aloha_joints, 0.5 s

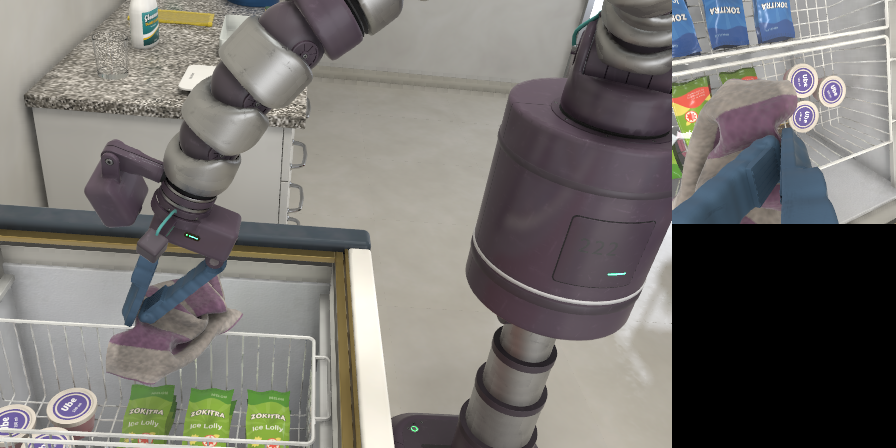R joints 28 22 30 13 -37 11 118, 264 -656 906, 0 -35 -94, -1 -94 35, 1. Torso joints 320. Camera 901 -467 1462, -85 7 -53, 2 99 10
[0.484, 0.390, 0.532, 0.223, -0.645, 0.198, 2.061, 0.01, 0.320]

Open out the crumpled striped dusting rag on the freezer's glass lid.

[0.631, 0.331, 0.425, 0.267, -0.644, 0.221, 1.818, 0.00, 0.321]
